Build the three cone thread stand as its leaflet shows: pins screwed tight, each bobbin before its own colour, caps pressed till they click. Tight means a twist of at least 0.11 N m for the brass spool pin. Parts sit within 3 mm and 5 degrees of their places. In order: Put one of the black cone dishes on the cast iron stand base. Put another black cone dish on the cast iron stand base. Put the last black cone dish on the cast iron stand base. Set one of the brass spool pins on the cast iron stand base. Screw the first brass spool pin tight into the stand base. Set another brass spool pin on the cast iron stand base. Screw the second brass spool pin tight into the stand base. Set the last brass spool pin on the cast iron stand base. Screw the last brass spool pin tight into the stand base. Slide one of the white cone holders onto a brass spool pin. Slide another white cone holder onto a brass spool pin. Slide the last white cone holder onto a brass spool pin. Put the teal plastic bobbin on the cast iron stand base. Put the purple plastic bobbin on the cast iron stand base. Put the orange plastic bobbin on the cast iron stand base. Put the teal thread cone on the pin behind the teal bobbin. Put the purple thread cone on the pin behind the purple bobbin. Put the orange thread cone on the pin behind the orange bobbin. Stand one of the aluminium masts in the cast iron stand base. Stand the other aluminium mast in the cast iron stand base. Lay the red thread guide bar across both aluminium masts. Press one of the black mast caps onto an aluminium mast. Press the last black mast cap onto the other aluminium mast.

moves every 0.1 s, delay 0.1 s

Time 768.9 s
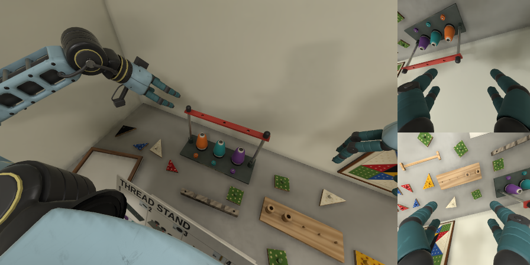C550 R595576293499600500425499566092t518446632i519554631m481554631r481446631e625545226 L474573355549574546432500573092t519554631i519446631m481446631r481554631e388552284 E528550

done
